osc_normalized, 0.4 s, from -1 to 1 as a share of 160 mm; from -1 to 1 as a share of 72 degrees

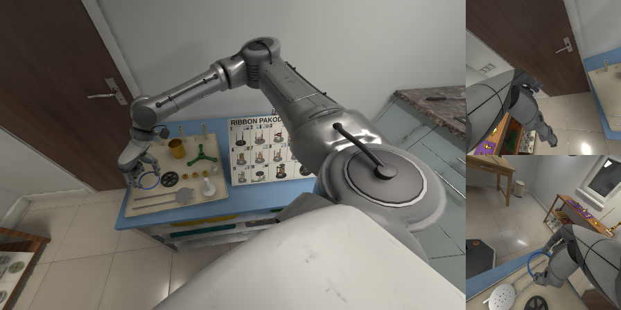R 507 37 180, -16 -3 -99, -16 99 0, 31, tips 13 19 134, 17 83 136, 7 48 68, -11 47 60. L 583 315 465, 0 0 -100, -100 0 0, 104, tips 9 10 133, 25 -112 135, 7 -113 135, -11 -113 131. Base. Head -35 50. Camera 119 -42 640, 52 -37 -77, -57 -82 0

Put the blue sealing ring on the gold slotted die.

[0.010, -0.228, 0.599, 0.004, 0.001, -0.029, 0.70, 0.000, 0.000, 0.000, 0.000, 0.000, 0.000, 0.000, 0.000, 0.000, 0.000, 0.000, 0.000, -0.001, 0.003, 0.000, 0.000, 0.000, 0.000, -1.00, 0.000, 0.000, 0.000, 0.000, 0.000, 0.000, 0.000, 0.000, 0.000, 0.000, 0.000, 0.000, 0.000, 0.000, 0.000, 0.000, 0.000]
